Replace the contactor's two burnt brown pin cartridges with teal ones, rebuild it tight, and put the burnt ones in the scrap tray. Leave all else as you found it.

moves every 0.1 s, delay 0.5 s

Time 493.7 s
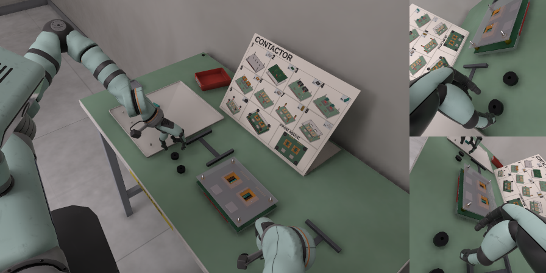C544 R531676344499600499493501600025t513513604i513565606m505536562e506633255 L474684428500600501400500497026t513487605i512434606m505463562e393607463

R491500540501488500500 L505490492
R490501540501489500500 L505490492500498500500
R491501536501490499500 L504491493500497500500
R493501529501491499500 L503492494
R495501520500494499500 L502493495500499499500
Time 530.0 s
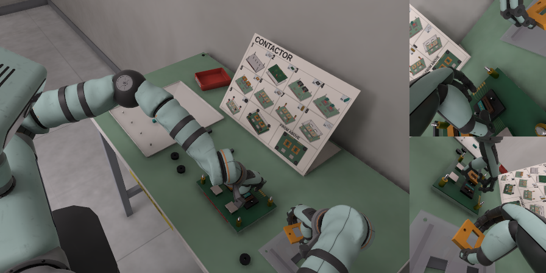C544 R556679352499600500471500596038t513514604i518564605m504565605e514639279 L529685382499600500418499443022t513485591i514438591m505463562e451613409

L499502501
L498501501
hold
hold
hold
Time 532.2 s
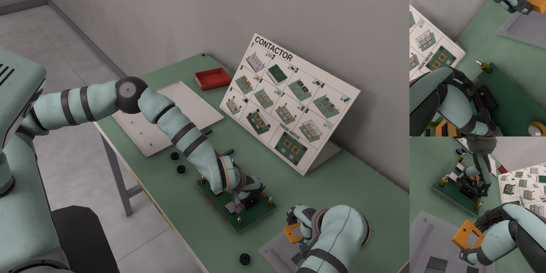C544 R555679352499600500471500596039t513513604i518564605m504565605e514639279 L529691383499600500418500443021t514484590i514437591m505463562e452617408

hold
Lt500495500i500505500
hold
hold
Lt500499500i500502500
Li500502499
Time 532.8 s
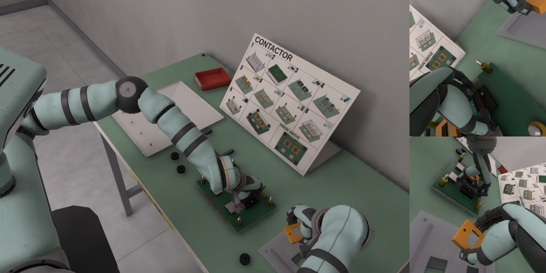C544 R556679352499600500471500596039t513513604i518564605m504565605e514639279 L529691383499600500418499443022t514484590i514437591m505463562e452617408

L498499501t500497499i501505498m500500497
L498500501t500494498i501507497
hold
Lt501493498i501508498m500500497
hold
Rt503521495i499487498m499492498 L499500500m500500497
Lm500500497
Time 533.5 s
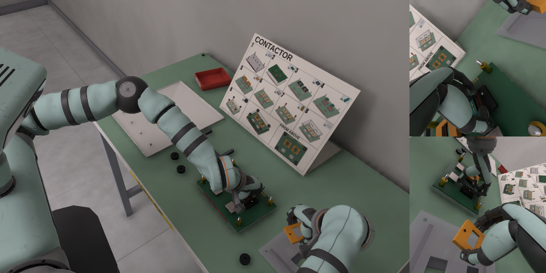C544 R556679352499600500471500596039t512513604i518564605m504565605e514639279 L529691383499600500418499443016t514480590i514442591m505463562e452617409

L498500500
L498499500
Lm500500498
hold
L498500500
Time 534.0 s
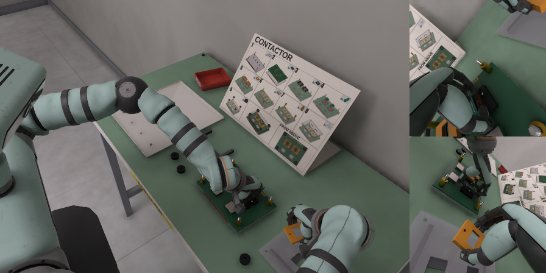C544 R555679352499600500471500596038t513514604i517565605m503565605e514639279 L529691383499600500418499443015t514480590i514442591m505463556e452617408

Rt500521495
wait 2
L498499500
hold
L499498500
L498497500
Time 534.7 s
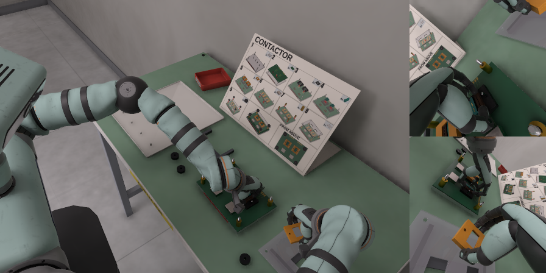C544 R555679352499600500471500596038t514514604i517565605m503565605e514639279 L529691383499600500418499443015t514480590i514442591m505463553e452617408

L498496500
L498495501
L498495501
L498496500
L498496500
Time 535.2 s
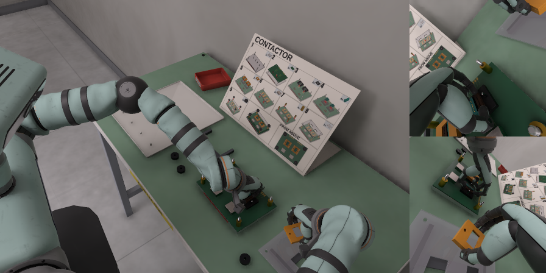C544 R556679352499600500471500596038t513514604i517565605m503565605e514639279 L529691383499600500418499443015t514480591i514442591m505463553e452617408

L498495501
Rt500521495m501492498 L498495501
L498496500
L498496500
L499495501
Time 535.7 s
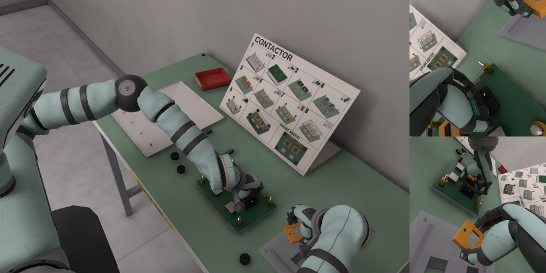C544 R556679352499600500471500596038t513514604i517565605m503565605e514639278 L529689383499600500418499443015t514480591i514442591m505463553e452616409

L499495501
L499496500
L499496500
hold
hold
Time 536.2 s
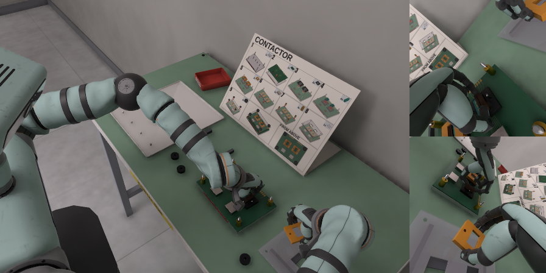C544 R555679352499600500471500596038t512514604i517565605m504565605e514639278 L529688383499600500418499443015t515480591i514442591m505463553e452615409

hold
L498490500
L498481500
L496474505
L493472511501500499500
L488480523501499499500
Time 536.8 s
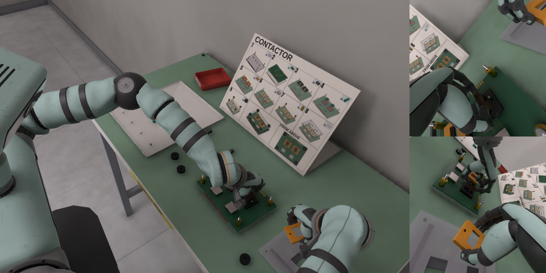C544 R556679352499600500471500596038t512514604i517565605m504565605e514639279 L529686383499600500418499443015t515480591i514442591m505463553e451615409

L483490535501498499500
L479496540502498498500e484489530
L478498541502498498500e483490529
L479498540501498499500e482493528
L481498540501498499500
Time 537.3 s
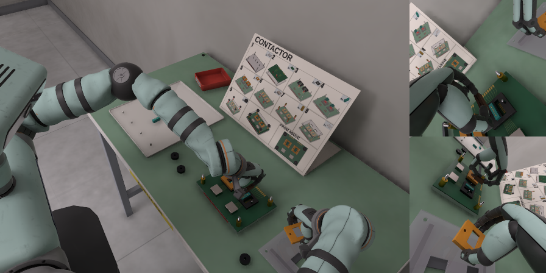C544 R556679352499600500471500596038t512514604i517565605m504565605e514639279 L528677385500600501418500443015t515480591i514442591m505463553e449608412

L481496540502498498500
L479498540502498499500
L479497541502498499500
L479497541502498498500
L479496540
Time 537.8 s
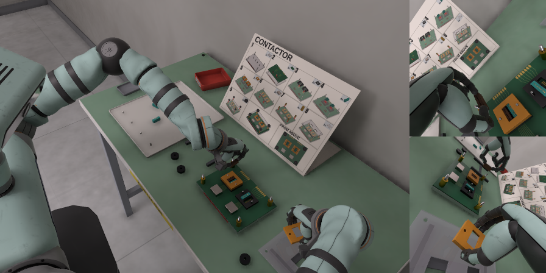C544 R555679352499600500471500596038t512514604i517565605m504565605e514639279 L518675406503600503420505440015t515480591i514442591m505463553e439602429

L479496539501498499500
L479497539502498498500e475501518
Rt502521495 L480497540502498498500e475501516
L480497540501498498500e474503516
L480497540502498498500
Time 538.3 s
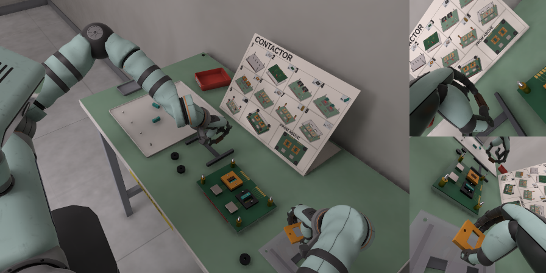C544 R555679352499600500471500596038t512514604i517565605m504565605e513639279 L508673429507599507422510438015t515480591i514442591m505463553e426600444

L481499540502498498500t499493497m500499499
L484500540502497498500
L489498543504497497500
L494498545505496496500
L497499544505496495500e495508504
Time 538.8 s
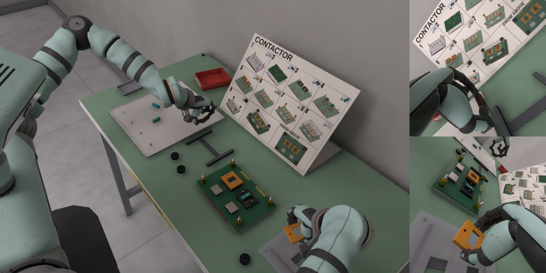C544 R556679352499600500471500596038t512514604i517565605m504565605e513639279 L497672451511599510425514436015t515480591i514443591m505463553e410600455

L498500543505496495500
L498499542505496495500
L497499541505496495500
L498499541505496495500
L499499543505495495500
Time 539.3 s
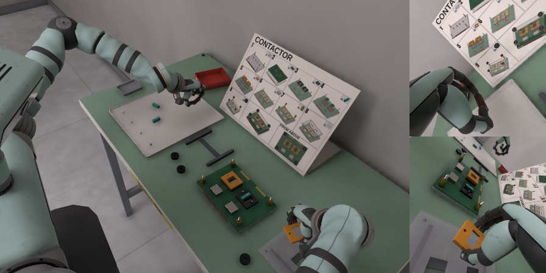C544 R555679352499600500471500596038t512514604i517565605m504565605e513639279 L490672475515598516429522433015t513480591i514442591m505462553e398604461

L499500543506496495500e509513501
L500501543506497495500e512514500
L507501540505498495500
L516501536504501496500
L523505532503503497500
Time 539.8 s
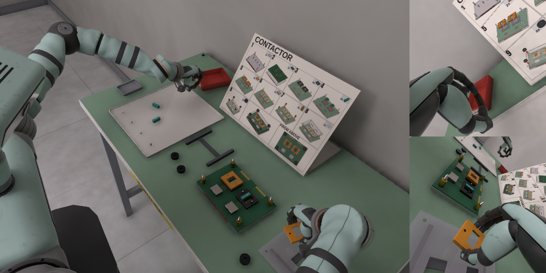C544 R555679352499600500471500596038t512514604i517565605m504565605e513639279 L490673499522594526437534430015t513480591i514443591m505462553e396609463

Rt503521495 L526510526503504497500
L520515515
L513519506502501498500
L507517502
L502512499e514527488
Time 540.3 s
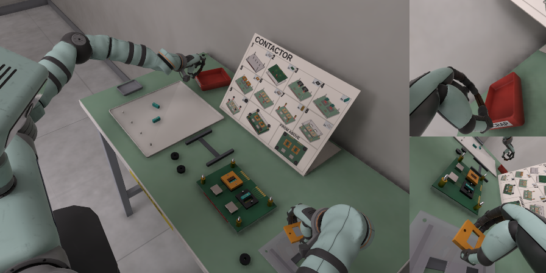C544 R555679352499600500471500596038t512514604i517565605m504565605e514639278 L494675525528590534442544432015t513479590i514442591m505462552e408620461

L500505497e508517492
L498501496
hold
L498498496
Rt501521495i500486497
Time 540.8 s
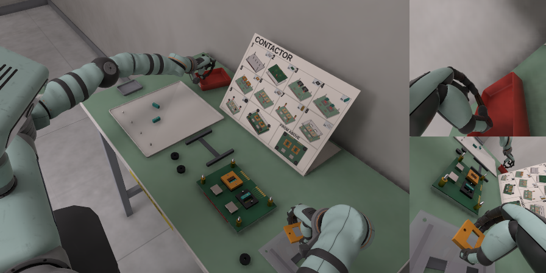C544 R555679352499600500471500596038t513514604i517565605m504565605e514639278 L503684533531588536441548435014t513479590i514443591m505462552e422636454

hold
hold
hold
Lt501497499i501504499
Lt500501500i500501500
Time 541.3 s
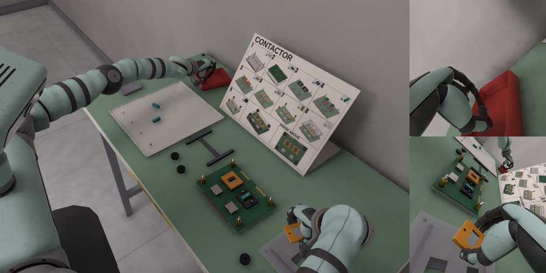C544 R555679352499600500471500596038t513514604i517565605m504565605e514639278 L503685532531588536441548435014t513479590i514442591m505462552e423637453

Li500499500
Lt499502500i499498500
Rt500521496 Lt499503500i499497500
Lt499507500i499493500m500501504
Lt500506500m500500505
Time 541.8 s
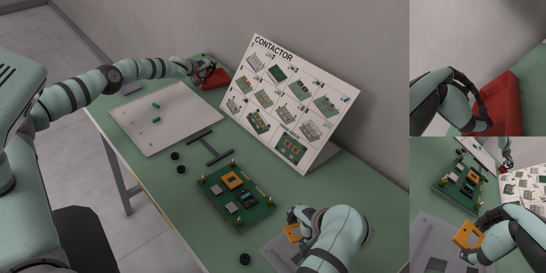C544 R555679352499600500471500596038t513514604i518565605m504565605e514639278 L503685532532588536441548435014t514479590i514443592m505462552e423637453

Lm500500505
Li500498500m500500505
Lm500501504
Lm500501504
hold
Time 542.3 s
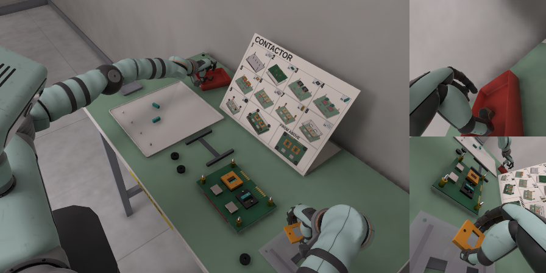C544 R555679352499600500471500596039t512513604i518564605m504565605e514639278 L503685532532588536441548435022t513485590i514438592m505463554e423637453

hold
hold
L494491495499500501500
L489484493498500502500
L483478488497501503500
Rt503522495 L479476482496502503500
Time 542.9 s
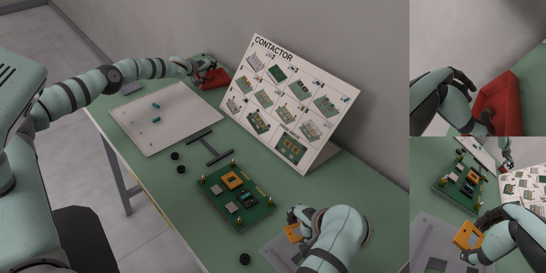C544 R555679352499600500471500596039t512513604i518564605m504565605e514639278 L503685532532588536441548435026t513487590i513435592m505464562e423637453

L475482474495502505500
L472491467493503507500
L471496465492504507500
L472497464493505507500
L473496464493504507500
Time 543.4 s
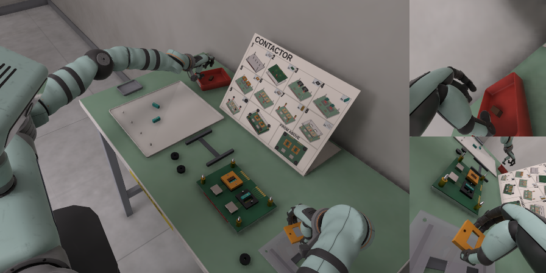C544 R555679352499600500471500596039t512513604i518564605m504565605e514639278 L499679530529590533439544434026t513487590i513434592m505464562e417627457

L474496464492504507500
L474499465493503507500
L473502466494501507500
L472503466494500506500
L472504466494500506500
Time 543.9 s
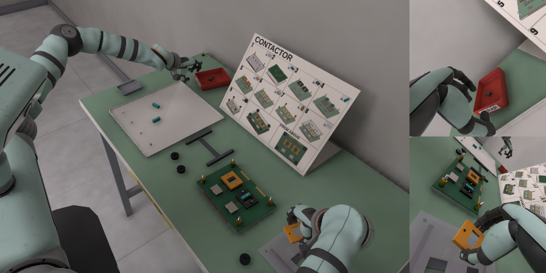C544 R555679352499600500471500596039t513513604i518564605m504565605e514639278 L483674510520596520430528434026t513487590i513434592m505464562e393608463

L472504466495500506500
L472505466495500506500
L470505467495500506500
L471506468495500505500
L477509474495500505500
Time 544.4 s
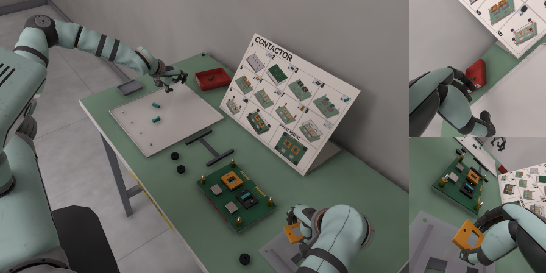C544 R555679352499600500471500596039t513513604i518564605m504565605e514639279 L469675491510599510426514434026t513487590i513434592m505464562e379603463

L484511481
L491512489498500502500
L495510496
L498505499
hold
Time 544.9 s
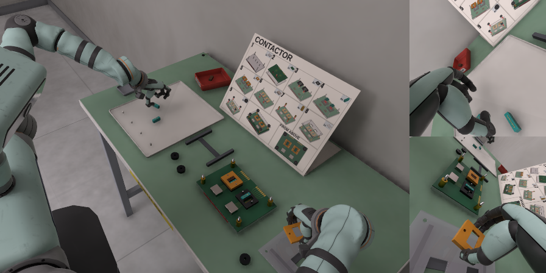C544 R555679352499600500471500596039t513513604i518564605m504565605e514639279 L456678475502600503426504433026t513487590i513434592m505464562e369604462

hold
hold
Rm499493499
hold
L500499498
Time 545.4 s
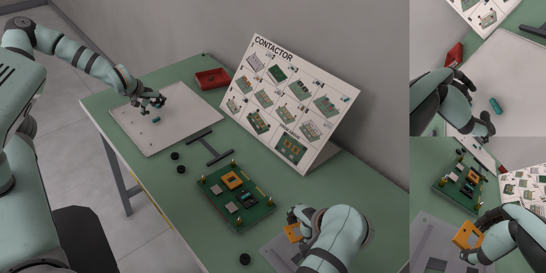C544 R555679352499600500471500596039t513513604i518564605m504565605e514639279 L452683472500600500426500433026t513487590i513434592m505464562e368605462

hold
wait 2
Lt500500501i499499501
Lt501503507i499494508
Lt502511512i499486512
Lt500519511i500482510
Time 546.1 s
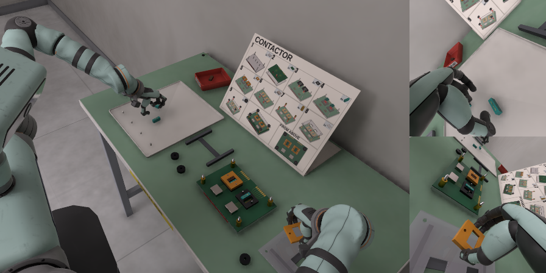C544 R555679352499600500471500596039t513513604i517564605m503565606e514639279 L453683471500600500426500433026t513487590i513434592m505464562e368605463

Lt501519507i501487505
Lt499513501i501491500
Lt499506499
hold
Lt499501500
Rt501521495m501493498
hold
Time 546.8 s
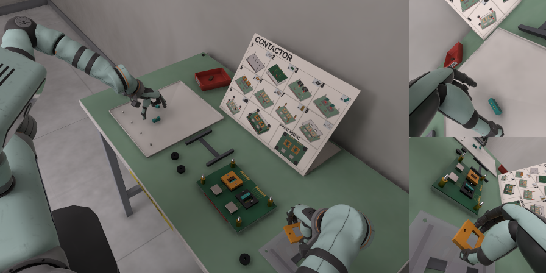C544 R555679352499600500471500596039t513513604i517564605m503565606e514639279 L453683471500600500426500433056t514507604i512413604m505464562e368605463

hold
L499499500t500496501i500505500
L499501500500501500500t500490501i500510500
L500503500t500489501i500511500
L501504500500501500500t500487500i500508499
L500504499500501500500t500488500i500508499
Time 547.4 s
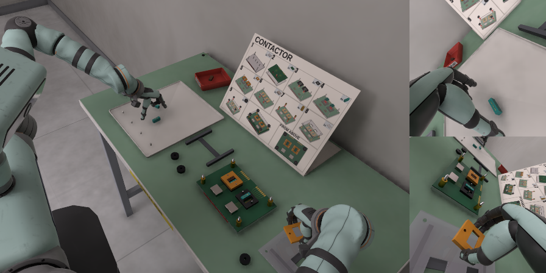C544 R555679352499600500471500596039t512513604i517564605m503565605e514639279 L452683471500600500426500433060t513511603i513413605m505464562e368605463

L499505499500501500500t500488500i500505500
L499505499t500495500i500505500
L499505499t500497500i500505500
L499505500t500497500
L499506500t500501500i500501500
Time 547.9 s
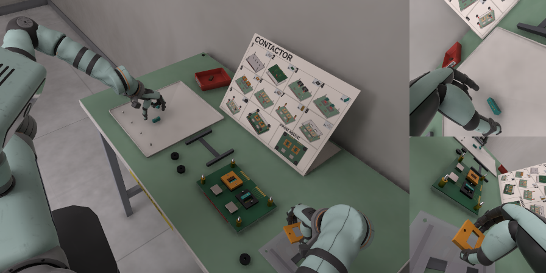C544 R555679352499600500471500596039t512513604i518564605m503565605e514639279 L453685472499600500425500434041t513499605i513426605m505464562e369605463

L499505500t500496500i500505500m500500499
L499503500t500499500i500501500m500499500
L499502499t500496500i500504500m500499500
L499501499t500499500i500499500m500500501
hold
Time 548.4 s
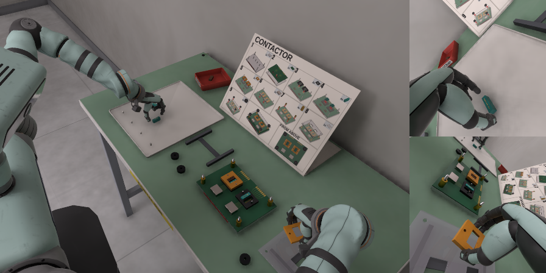C544 R555679352499600500471500596039t512513604i518564605m503565605e514639279 L453689472499600500424500435026t513488605i513435605m505464562e371607464

Li500498500
hold
hold
L500498499t500495500i500505500
hold
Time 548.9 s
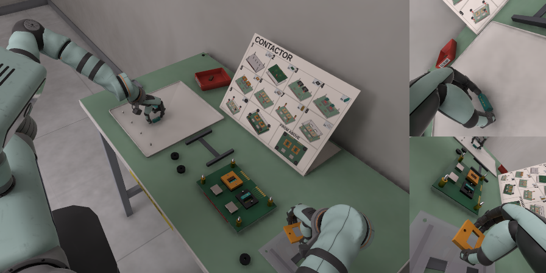C544 R555679352499600500471500596039t512513604i518564605m503565605e514639279 L453692472499600500424500435023t513485605i513437605m505463562e371608464

L500498500t500495500
Lt500495500i500505500
hold
Lt500498499i500502499
Lt500494498i500506498m500500498
Lt500490497i501510497m500500497
Lt500489498i501510498
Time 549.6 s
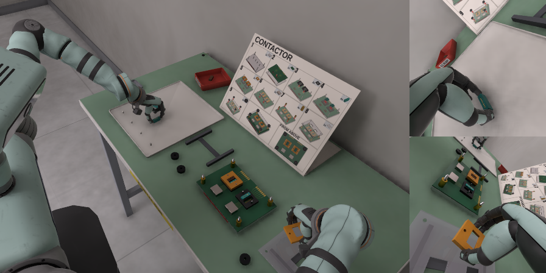C544 R555679352499600500471500596039t512513604i518564605m503565605e514639279 L453691472499600500424500435017t513481605i513440605m505463563e372607464

Lt501490498m500500497
Lm500500497
hold
Lm500500497
hold
L499497499
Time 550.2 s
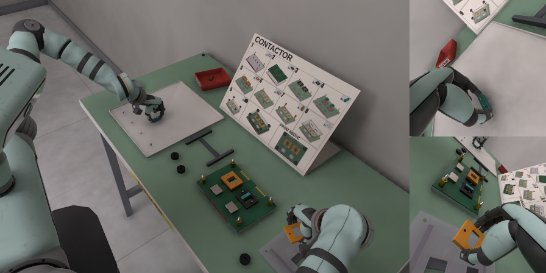C544 R555679352499600500471500596039t512513604i518564605m503565605e514639279 L453691472499600500424500435015t513479604i513441605m505463560e372607464

L499491499m500500498
L499483499e498492497
L499474498
L502469496m500499498
L510475487
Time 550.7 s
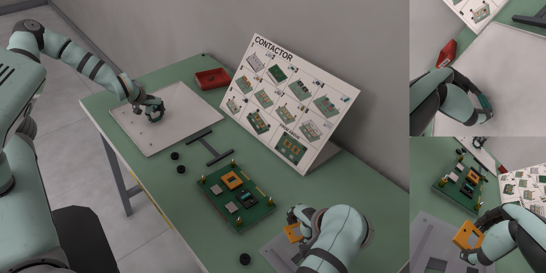C544 R555679352499600500471500596039t512513604i518564605m503565605e514639279 L453691472499600500424500435014t513479604i513441605m505463556e372607464

L518484478500501500500
L523490473
L526493470500501500500
L527494468500502500500
L526495468500502500500e539490493
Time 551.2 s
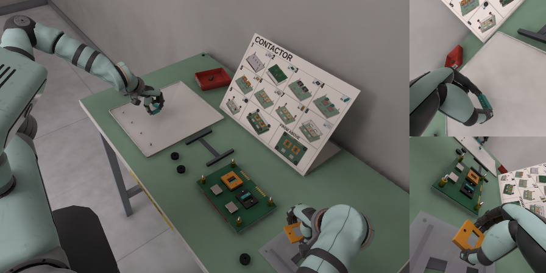C544 R555679352499600500471500596039t512513604i518564605m503565605e514640278 L454680470500600500424500435015t513479604i513441605m505463553e368604462

L525494470500502500500
L525493471
L525493470500501499500
L525494470500502499500
L525495469
